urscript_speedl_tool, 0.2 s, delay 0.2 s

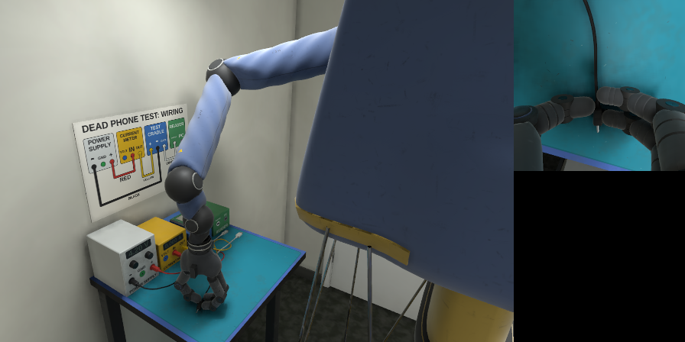R -141 655 691, 0 100 0, 96 0 -26, 5, tips 0 -17 159, 15 6 160, -15 14 161. Camera 660, 0 35 94, 100 -1 0

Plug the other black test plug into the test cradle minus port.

speedl(in_tool([0.002, 0.005, -0.042, 0.00, 0.00, 0.00]), a=5)
rq_move(254)
set_thumb([0.000, 0.000, 0.000])
set_index([0.000, 0.000, 0.000])
set_middle([0.000, 0.000, 0.000])
